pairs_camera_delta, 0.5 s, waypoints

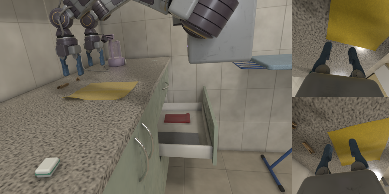R -226 -158 864, 9 94 33, 98 -2 -21, 42. L -263 -92 684, 8 94 33, 98 -1 -21, 42. Base. Camera 1115, -9 -94 -33

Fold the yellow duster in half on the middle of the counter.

R: position x=+1 y=+0 z=+0 rotation rx=+0.1 ry=+0.0 rz=-0.1 | L: position x=+1 y=+0 z=+0 rotation rx=+0.1 ry=+0.0 rz=+0.0 | base forward=+0 left=+7 turn_left=-1.3
